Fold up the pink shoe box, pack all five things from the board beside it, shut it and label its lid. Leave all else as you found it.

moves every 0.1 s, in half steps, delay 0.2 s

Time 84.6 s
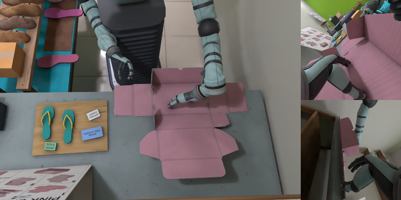C570 R478743364505534406578440483040t513513604i518566605m503565606e422734472 L539741334498600499597503526081t513506603i518411604m503410605e567710408

hold
Lt501500500
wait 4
R500498479
R501498456
R503498449
R504498453501498504500
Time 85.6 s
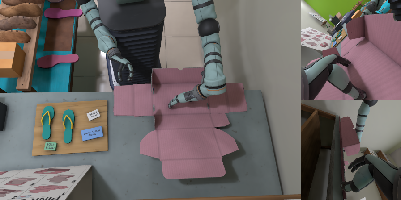C570 R478743359505534406578440483040t513513604i518566605m503565606e421736466 L539741334498600499597503526081t513506603i518411604m503410605e567710408

R503492470499490525500
R502486487497482548500
R499486496498480558500 Lt501500500
R496486496498478561500
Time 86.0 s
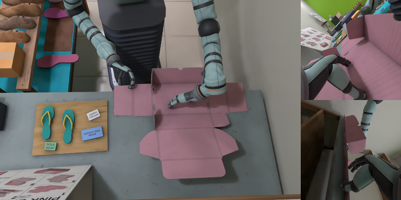C570 R479742352506533406586451488040t513513604i518566605m503565606e411738453 L540741334498600499597503526081t513506603i518411604m504410605e567710408

R502482496499478562500
R507478496499478562500t499500501
R512476495499476562500i500499500
R514476495499476562500
